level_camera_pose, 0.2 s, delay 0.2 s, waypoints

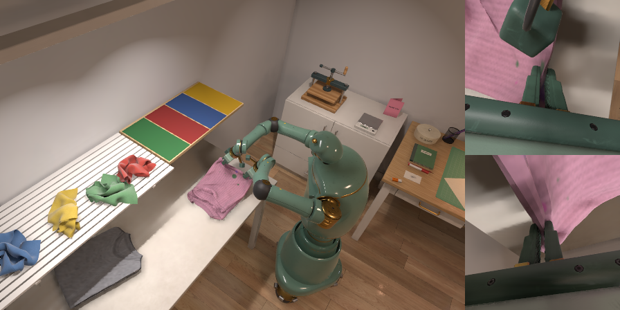R 62 1422 1367, -41 88 24, -62 -7 -78, 8. L 189 1424 1269, -44 85 27, 62 7 78, 9. Base. Camera 2302, 5 70 71, 100 -8 0
R516855592459588524438493422008 L547856567456585527562507578009 B500500500

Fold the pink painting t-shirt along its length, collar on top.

R515856592460588524438493422006 L547856567456586527562507578007 B456427483
